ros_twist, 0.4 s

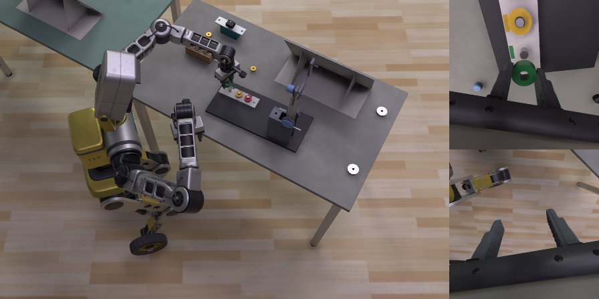R 289 -150 334, 0 0 -100, 100 0 0, 66. L 547 218 83, 0 0 -100, -91 -42 0, 33. Base. Camera 201 -931 1826, 12 43 -90, 96 -29 -1

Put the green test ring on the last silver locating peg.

right_twist: {linear: {x: 0.000, y: 0.000, z: 0.000}, angular: {x: 0.00, y: 0.00, z: 0.00}}
right_gripper: {position: 0.066}
left_twist: {linear: {x: 0.025, y: -0.031, z: -0.038}, angular: {x: 0.00, y: 0.00, z: 0.00}}
left_gripper: {position: 0.000}
cmd_vel: {linear: {x: 0.000, y: 0.000}, angular: {z: 0.000}}
